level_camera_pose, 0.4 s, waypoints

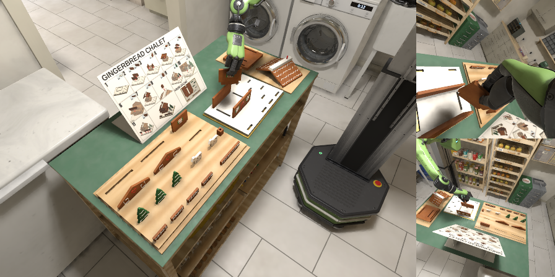R 83 633 835, -26 96 -7, 8 -5 -100, 2, tips 15 37 124, 24 53 126, 5 54 125, -10 43 55. Base. Camera 836, -1 78 62, 100 1 0
R521658459474596493508495400002t500500500i500500500m500500500r500500500 B500500500

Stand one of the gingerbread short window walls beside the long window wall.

R516663451475597506461496408000t503523491i497487494m500492496
